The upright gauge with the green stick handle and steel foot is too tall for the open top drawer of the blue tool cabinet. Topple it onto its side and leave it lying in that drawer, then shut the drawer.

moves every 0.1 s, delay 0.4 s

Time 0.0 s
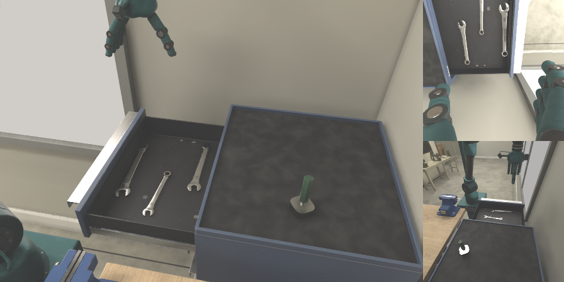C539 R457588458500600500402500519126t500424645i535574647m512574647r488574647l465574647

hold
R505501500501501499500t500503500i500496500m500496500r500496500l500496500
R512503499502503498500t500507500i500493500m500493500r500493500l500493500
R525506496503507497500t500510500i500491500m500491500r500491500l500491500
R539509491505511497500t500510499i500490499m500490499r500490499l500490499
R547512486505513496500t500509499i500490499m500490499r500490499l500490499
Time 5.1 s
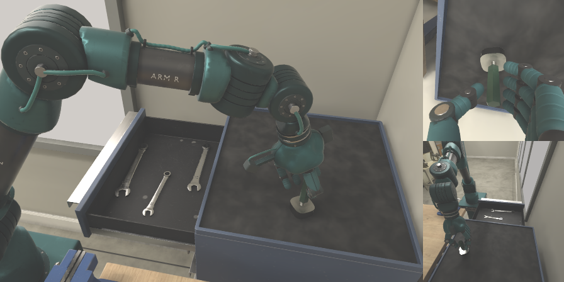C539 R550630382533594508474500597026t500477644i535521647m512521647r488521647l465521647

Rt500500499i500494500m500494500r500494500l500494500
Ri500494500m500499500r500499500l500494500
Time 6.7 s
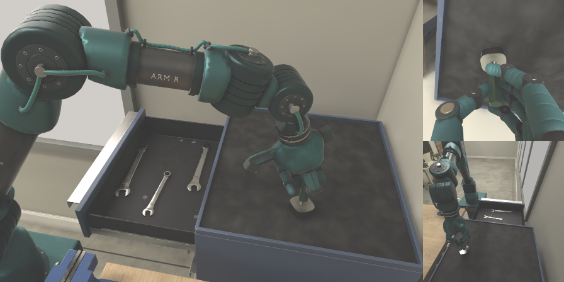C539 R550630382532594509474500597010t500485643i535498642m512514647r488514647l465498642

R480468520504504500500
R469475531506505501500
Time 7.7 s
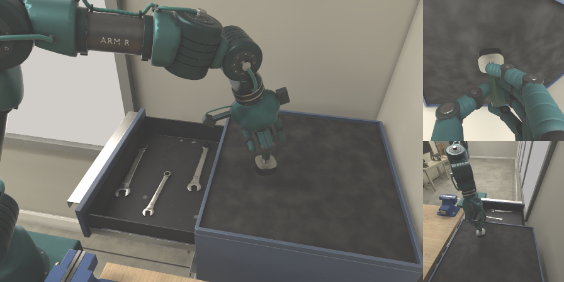C539 R527619407534592520489483598010t500486643i535498642m512514648r488514648l465498642

R462504541508506501500
R462509540509506501500
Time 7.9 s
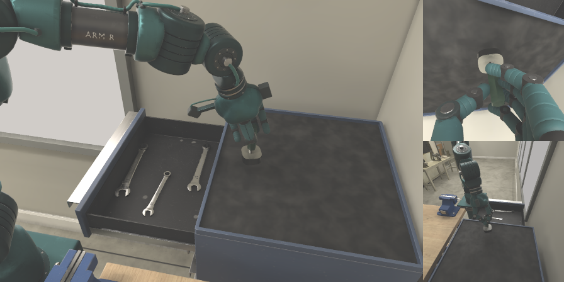C539 R521619414534591523492479597010t500486643i535498642m512514648r488514648l465498642

R463513539509506501500
R464519538508506501500
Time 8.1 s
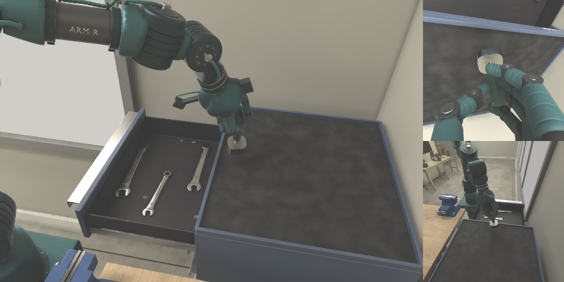C539 R513620422535590526497473596009t500486643i535498642m512514648r488514648l465498642

R466525536507506501500
R468533533507505501500
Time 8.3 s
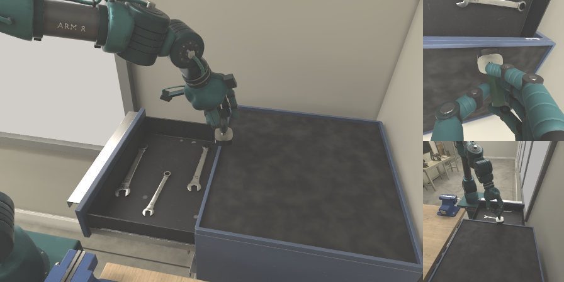C539 R503622433536588531503466594009t500486643i535498642m512514648r488514648l465498642

R472538530506504501500
R476542526506504501500
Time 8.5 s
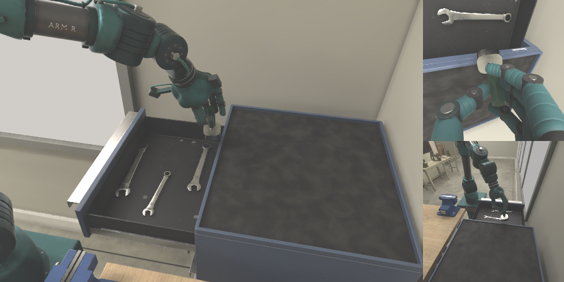C539 R497624439537587533506462592009t500486643i535498642m512514648r488514648l465498642

R479542522505503500500t500520490m500482492r500480491
R484539515503502500500
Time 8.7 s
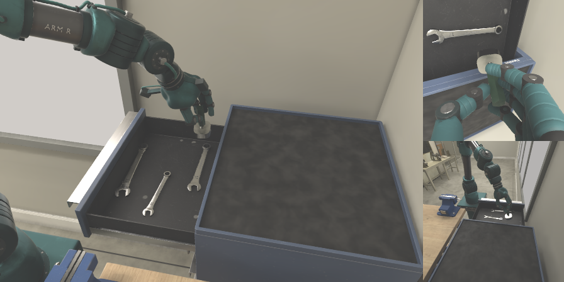C539 R488632448538585537512456589009t500486643i535498642m512514648r488514648l465498642

R489534509502501500500
R495527503
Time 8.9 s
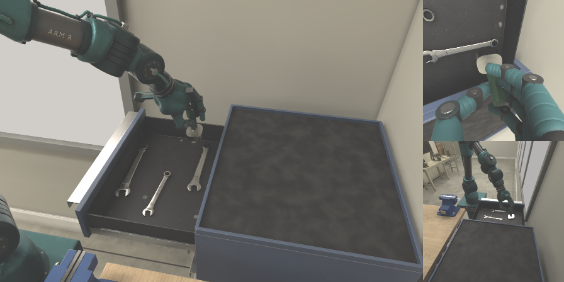C539 R484639453538584538514454588009t500487643i535498642m512514648r488514648l465498642

R499520500
R500510499
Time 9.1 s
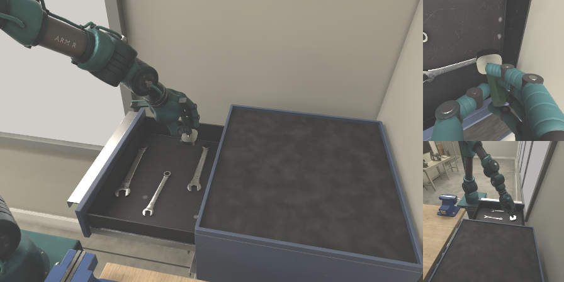C539 R480648457539583540516451586009t500486643i535498642m512514648r488514648l465498642

hold
R500499500
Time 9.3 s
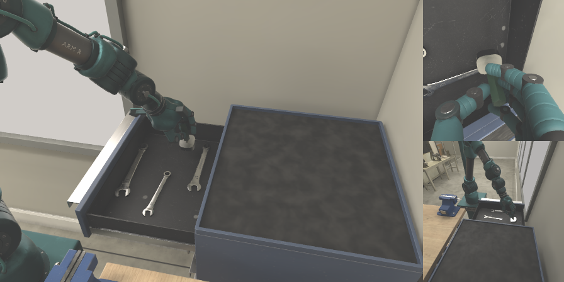C539 R478656459540583540516450585009t500486643i535498642m512514648r488514648l465498642

hold
hold
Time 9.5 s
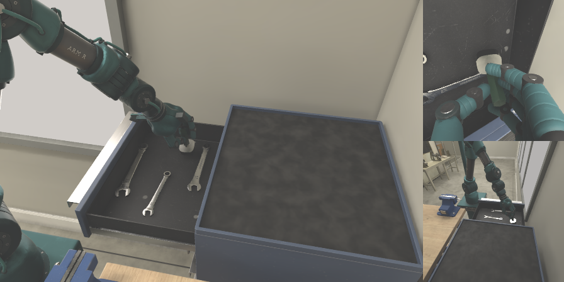C539 R479659459539583540516450585009t500486643i535498642m512514648r488514648l465498642

R500500500t500519491r500479490
R500502500501501500500
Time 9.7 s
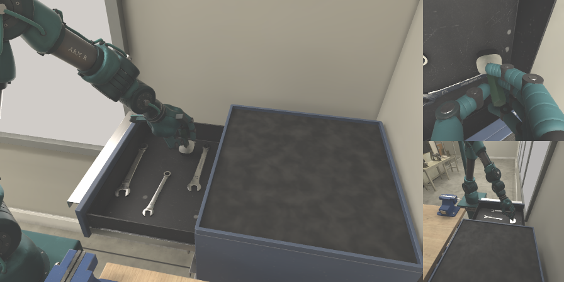C539 R479659459539582540516450585009t500486643i535498642m512514648r488514648l465498642

R500503500
R500504499
R500504500
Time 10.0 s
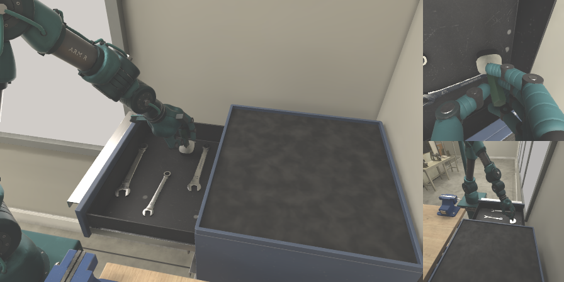C539 R479659459539583540516450585009t500486643i535498642m512514648r488514648l465498642

R499504500
R499499500
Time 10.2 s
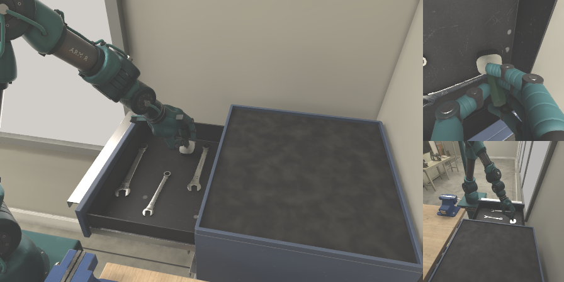C539 R479660459540582541517450585009t500486643i535498642m512514648r488514648l465498642

hold
hold
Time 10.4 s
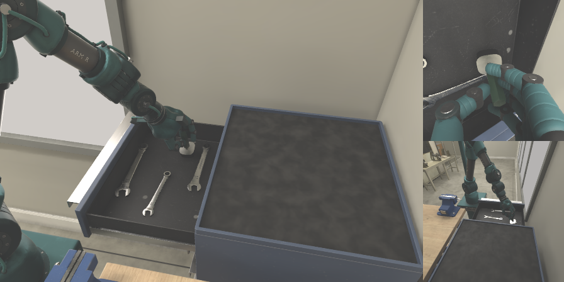C539 R479661459540582541517450585009t500486643i535498642m512514648r488514648l465498642

hold
hold
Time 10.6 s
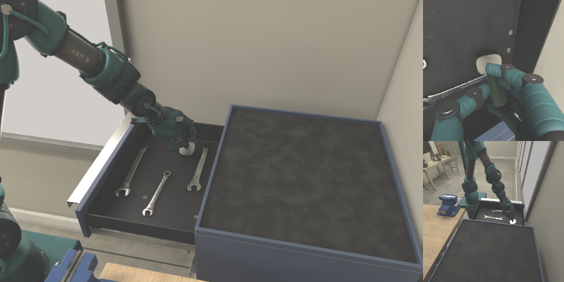C539 R479661459540582541517450585009t500487642i535498642m512514648r488514648l465498642

hold
R500501498502500500500t500514494m500486494r500484493
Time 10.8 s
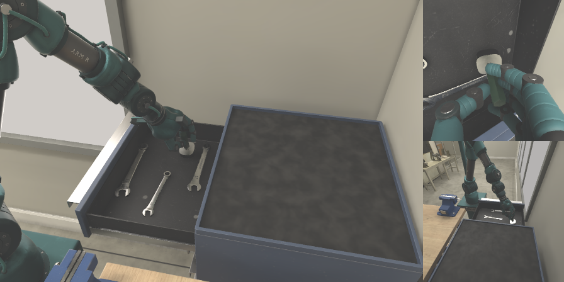C539 R479661459540582541517450585009t500486643i535498642m512514648r488514648l465498642

R499501495505500499500t500505498m500495498r500494498
R498502491507499498500t500499500m500501500r500501500
R497503489507499499500i500501500l500501500
R497504484503500500500t500499500i500502500l500502500
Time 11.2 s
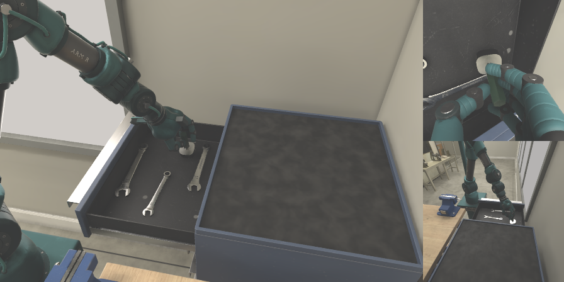C539 R479661459540582541517450585009t500486643i535498642m512514648r488514648l465498642

R497505481497500502500m500500499r500500499
R496505480491499503500t500497500i500504501m500502500r500502500l500504501
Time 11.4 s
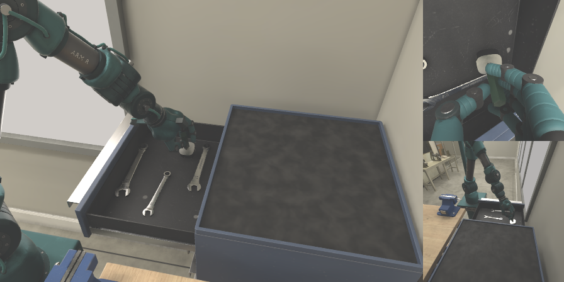C539 R479661458540581543517447583010t500486643i535498642m512514648r488515648l465498642

R496505479488499505500t500492500i500512502m500507499r500507499l500512502
R496505479487499505500t500486501i500520504m500510499r500510499l500520504
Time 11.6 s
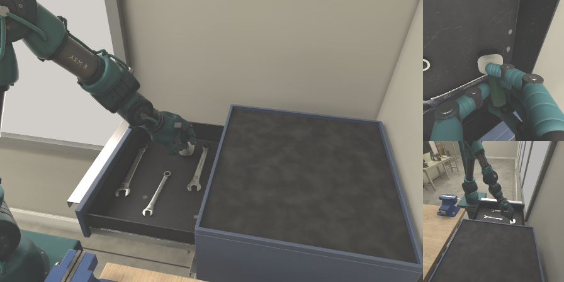C539 R478661456541578548516443581013t500485643i535498642m512516648r488517649l465498642

R497506479487499505500t500482500i500521503m500511498r500510498l500521503
R497507481489499505500t500479500i500519503m500510500r500509499l500519503
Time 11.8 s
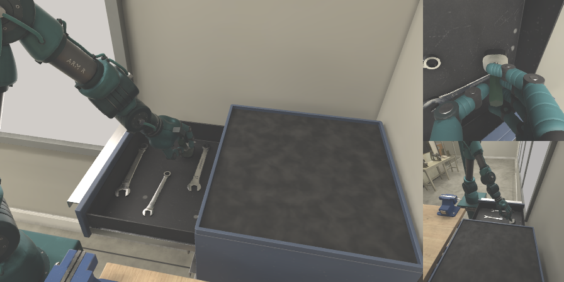C539 R477662452540579547516444581014t500484643i535499642m512516648r488517648l465499642

R498508484491499505500t500479499i500517501m500509500r500509499l500517501
R498507487492499505500t500489500i500513501m500507500r500507500l500513501
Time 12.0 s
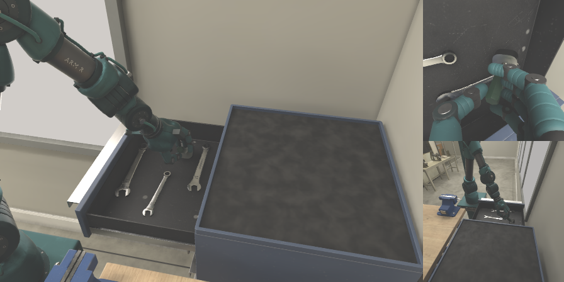C539 R476663447537584540517451586020t500481643i535503642m512519648r488520648l465503642

R499505491493499504500t500498500
R499503494494499503500t500503501
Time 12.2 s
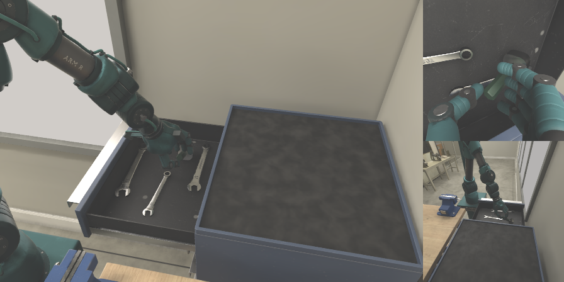C539 R476665443534588533518460590034t500473644i535517645m512526647r488526647l465517645

R499501497495499503500t500504501i500502500l500502500
R498494499495499503500
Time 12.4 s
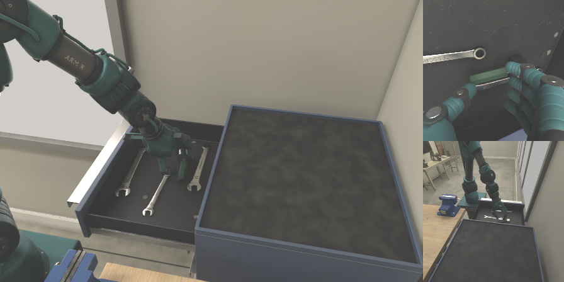C539 R475666439530591527518467592051t500462644i535527646m512531647r488531647l465527646

R497485501493500505500
R495474502489500507500
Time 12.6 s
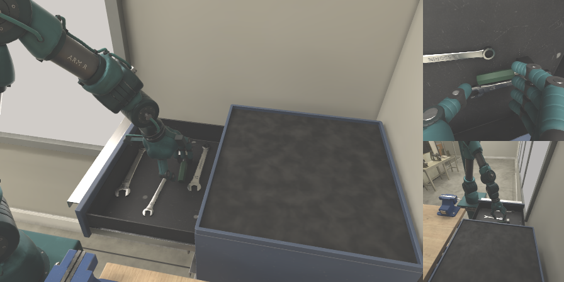C539 R475668437527594522519473594058t500458644i535534647m512535647r488535647l465534647

R494467504487499509500t500501500
R494470504488499508500
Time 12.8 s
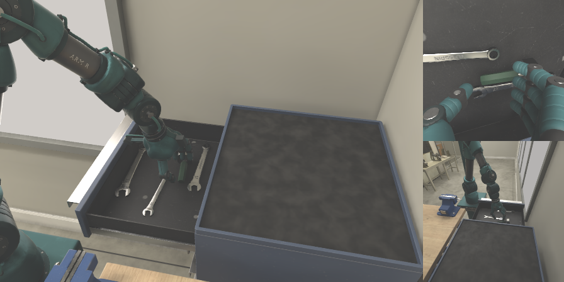C539 R474668436525595519518476595057t500460644i535535647m512535646r488535647l465535647

R495478503491500506500
R497489501495500504500
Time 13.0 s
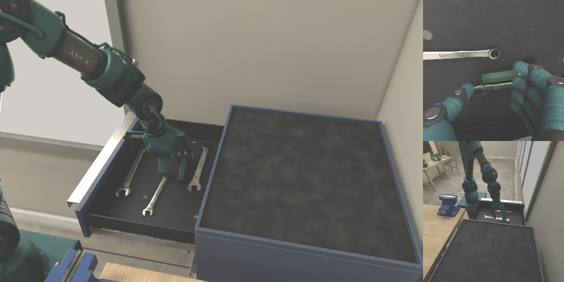C539 R474665436522596515519481596056t500461645i535535647m512536646r488535647l465535647

hold
R500500500
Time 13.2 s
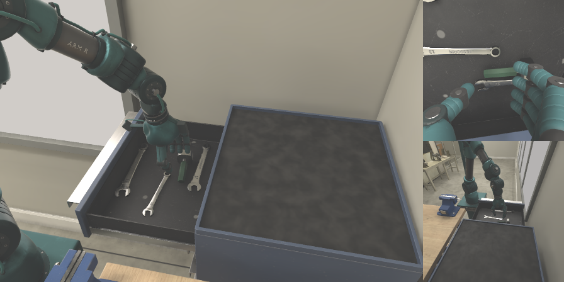C539 R472657437515599504519493598055t500462645i535535647m512536646r488535647l465535647

hold
hold
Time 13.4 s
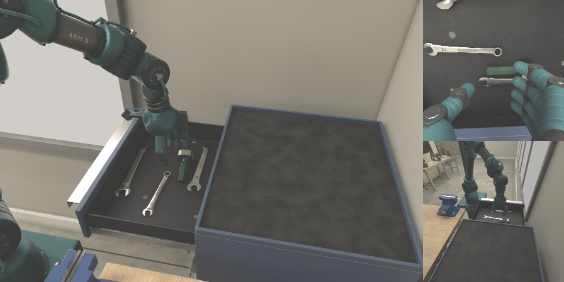C539 R471653437511599499519499598055t500462645i535535647m512536646r488535647l465535647

R495498501
R488495503500500502500
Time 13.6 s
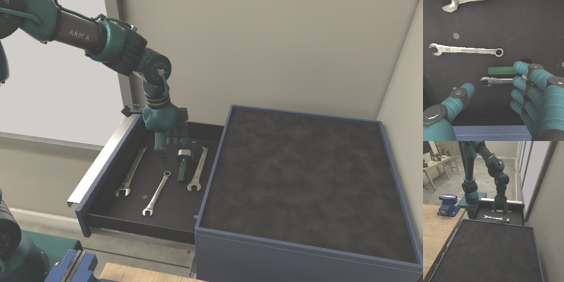C539 R471652437510599498519500598055t500462645i535535647m512536646r488535647l465535647

R476490505500500504500
R466486507501500506500
R456486509501500506500
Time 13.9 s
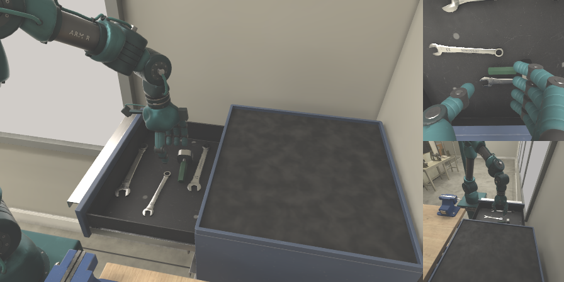C539 R471652437510599498519500598055t500462645i535535647m512536646r488535647l465535647

R450489510501500505500
R445494511501500503500
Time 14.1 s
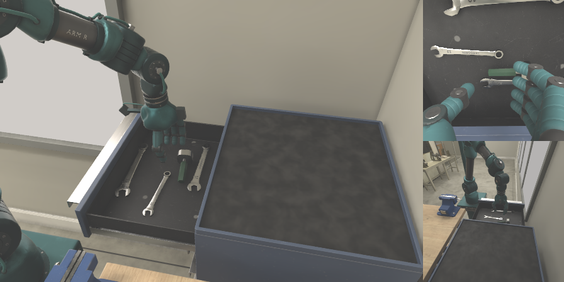C539 R469651438509600498519500598055t500462645i535535647m512536646r488535647l465535647

R444497511501500502500
R444499511
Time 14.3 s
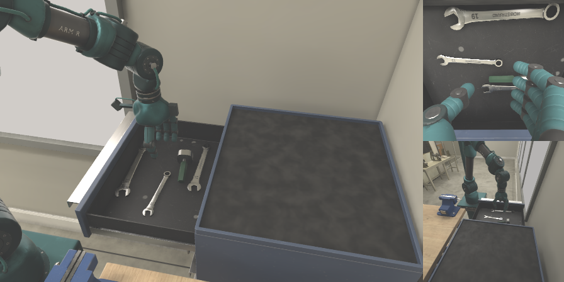C539 R462649439505600499519500598055t500462645i535535647m512536646r488535647l465535647

R443500511
R445500510
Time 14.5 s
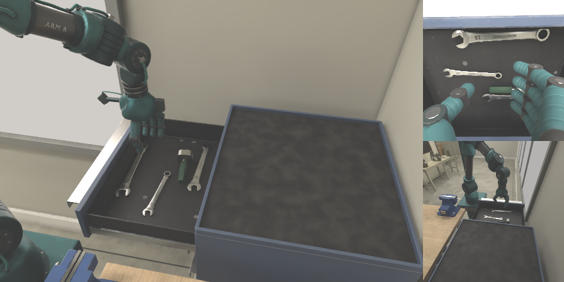C539 R451646441502600499519500598055t500462645i535535647m512536646r488535647l465535647

R446502510500500501500
R451512509
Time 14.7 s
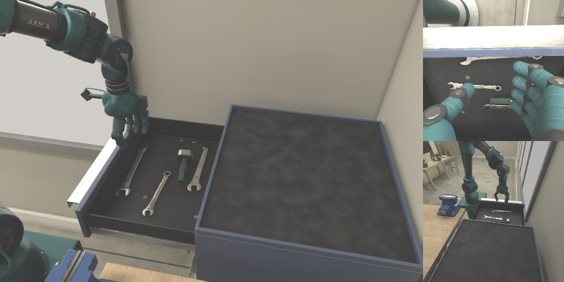C539 R440646443501600500519500598055t500462645i535535647m512536646r488535647l465535647

R460523508
R475533505
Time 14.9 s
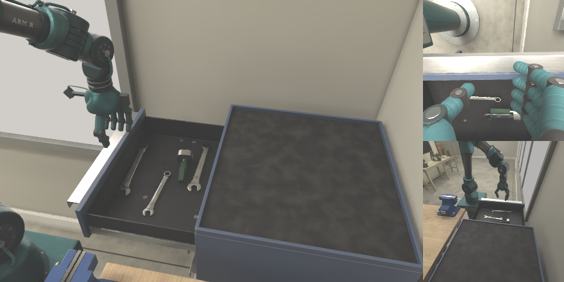C539 R428646446501600500519500598055t500462645i535535647m512536646r488535647l465535647

R490538502
R503536499
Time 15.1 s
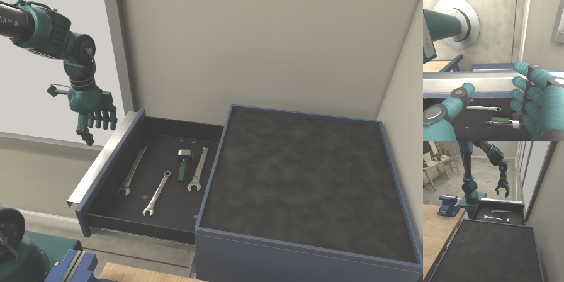C539 R416646447501600500519500598055t500462645i535535647m512536646r488535647l465535647

R512530497
R519518496
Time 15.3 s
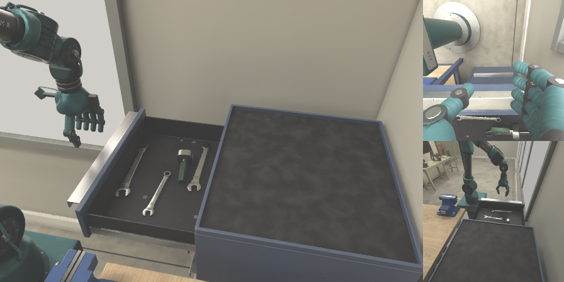C539 R407650449501600500519500598055t500462645i535535647m512536646r488535647l465535647

R523507495
R531502493
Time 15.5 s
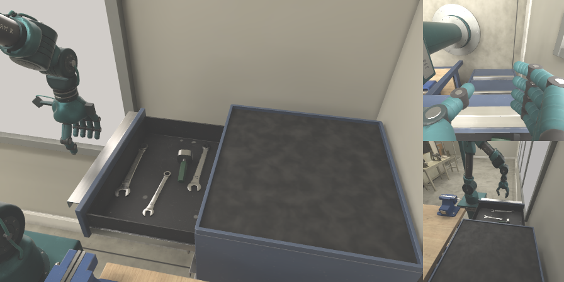C539 R405658450500600499519501598055t500462645i535535647m512536646r488535647l465535647

R538501492
R548501491
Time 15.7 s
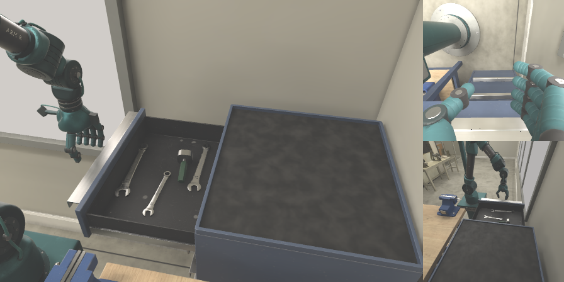C539 R408666449500600499519501598055t500462645i535535647m512536646r488535647l465535647

R550501491
R552501490
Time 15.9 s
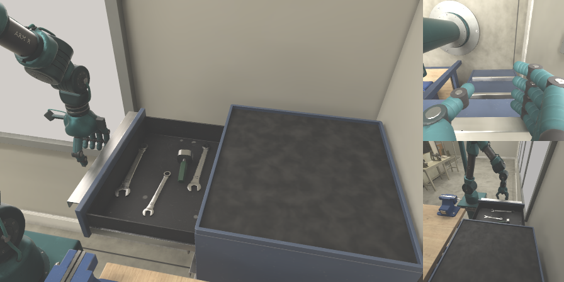C539 R412667448500600500518500598055t500462645i535535647m512536646r488535647l465535647

R552500491
R553500491
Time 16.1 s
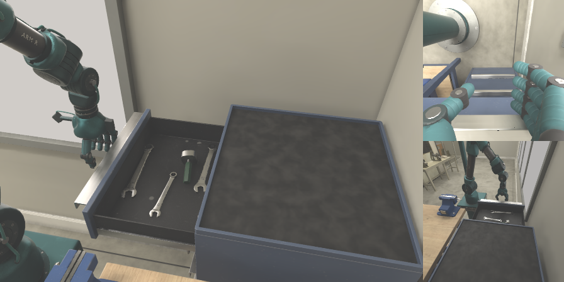C539 R419667447500600500518500598055t500462645i535535647m512536646r488535647l465535647

R553501491l500501500
R553501490l500502500
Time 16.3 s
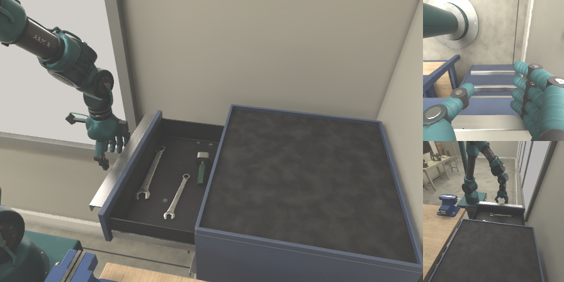C539 R429667445500600500518500598055t500462645i535535647m512536646r488535647l465535647

R552500490
R552500490
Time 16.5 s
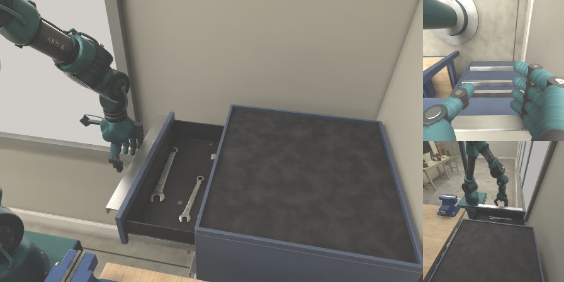C539 R439667443500600500518500598055t500462645i535535647m512536646r488535647l465535647

R551500491l500502500
R548500491
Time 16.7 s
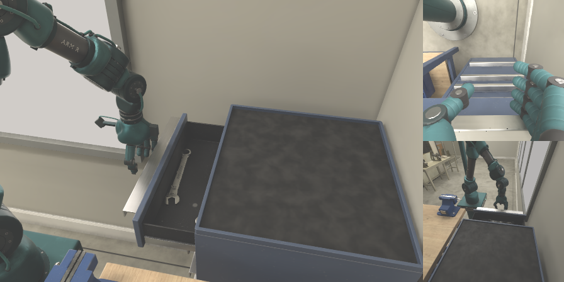C539 R453667441500600500518500598055t500462645i535535647m512536646r488535647l465534646

R543500492
R532500494l500503500
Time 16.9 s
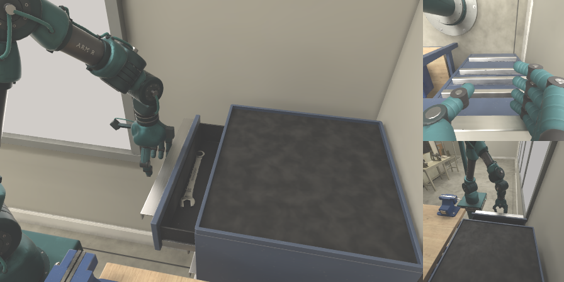C539 R461667439500600500518500598055t500462645i535535647m512536646r488535647l465535646

R520499497
R509500499l500501500
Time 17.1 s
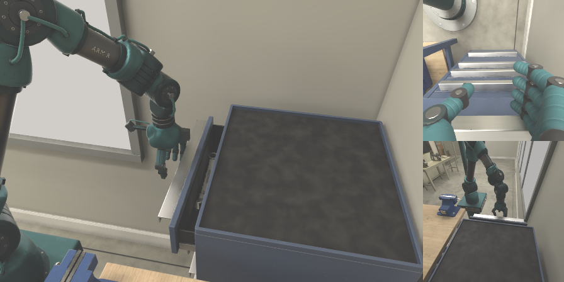C539 R474667436500600500518500598055t500462645i535535647m512536646r488535647l465535646

Rl500499500
hold
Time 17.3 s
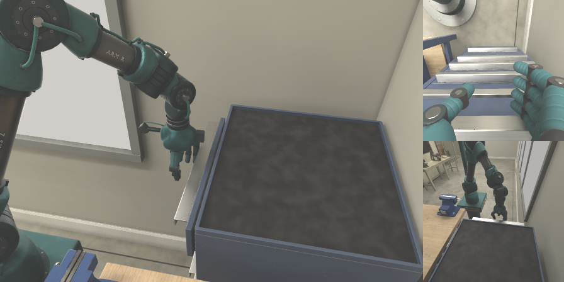C539 R480667435500600500518500598055t500462645i535535647m512536646r488535647l465535646

hold
Rl500499500
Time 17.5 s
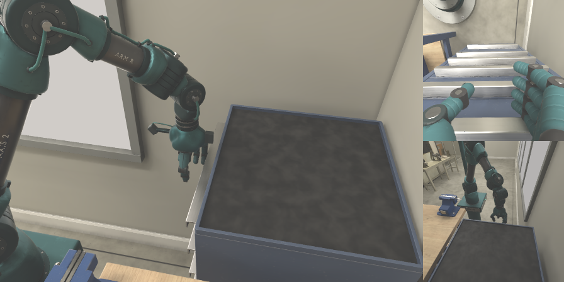C539 R485667434500600500519500598055t500462645i535535647m512536646r488535647l465537646

R497498500t500497500i500504500m500504500r500504500l500503500
R490495501t500493500i500508500m500507500r500508500l500507500
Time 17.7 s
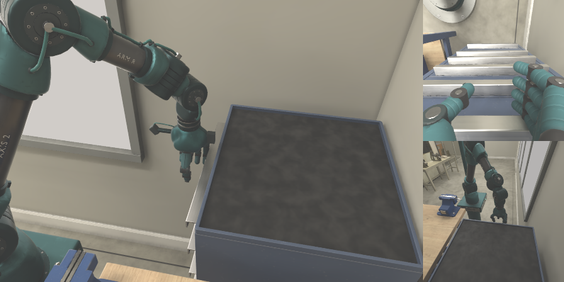C539 R485667434500600500518500598055t500462645i535535647m512536646r488535647l465537646

R480488504t500490500i500510500m500510500r500510500l500512500
R469478507t500488500i500511500m500511500r500511500l500512500
R466468507t500487500i500511500m500512500r500511500l500511500
